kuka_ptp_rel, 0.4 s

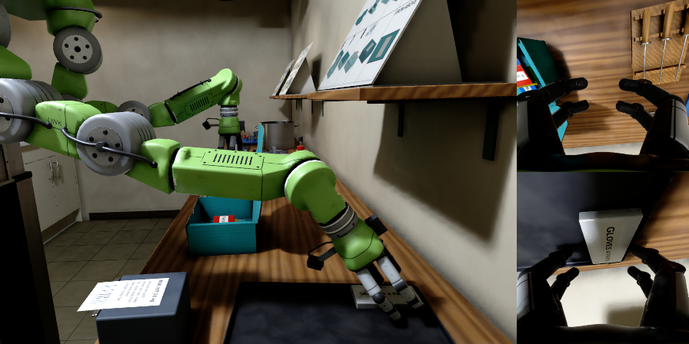R joints 6 31 28 25 21 -55 -78, 782 -247 33, 61 2 -79, 7 99 9, 84, tips 18 -51 146, 18 48 146, -18 48 147, -18 -47 146. L joints 22 -18 89 43 62 -150 -59, 466 351 156, 0 0 -100, 16 99 0, 39, tips 19 28 130, 18 -28 131, -18 -28 131, -18 27 131. Torso joints 731. Base. Camera 554 -778 361, 0 98 -21, 100 -1 -3

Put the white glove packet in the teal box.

R: PTP_REL {A1 -0.10, A2 0.40, A3 -0.25, A4 -0.29, A5 -0.46, A6 -0.11, A7 0.33}
R: GRIP(65.4)
R: SET_thumb({thumb_x -0.5, thumb_y 7.9, thumb_z -0.1})
R: SET_index({index_x 0.0, index_y -4.9, index_z -0.1})
R: SET_middle({middle_x 0.0, middle_y -4.7, middle_z 0.1})
R: SET_ring({ring_x 0.0, ring_y 4.9, ring_z 0.0})
L: PTP_REL {A1 0.01, A2 0.06, A3 -0.05, A4 -0.03, A5 -0.01, A6 0.01, A7 -0.02}
L: GRIP(39.6)
